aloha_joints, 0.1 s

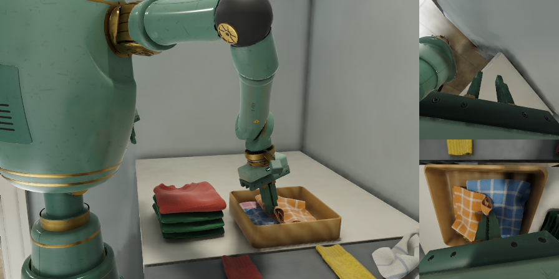R joints 81 115 -130 126 50 -49 -7, 158 -523 852, 16 -18 -97, -81 53 -24, 3. L joints 11 3 -34 121 49 -140 -21, 374 88 887, 31 0 -95, 91 -30 29, 30. Torso joints 380. Base. Camera -654 -786 1222, 86 46 -24, 47 -88 1
[0.185, 0.053, -0.599, 2.107, 0.857, -2.444, -0.362, 0.27, 1.413, 2.015, -2.277, 2.196, 0.869, -0.853, -0.118, 0.03, 0.380, 0.000, 0.000, 0.000]

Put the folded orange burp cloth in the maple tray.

[0.185, 0.052, -0.599, 2.107, 0.857, -2.444, -0.362, 0.27, 1.413, 2.014, -2.278, 2.195, 0.869, -0.852, -0.118, 0.16, 0.380, 0.000, 0.000, 0.000]
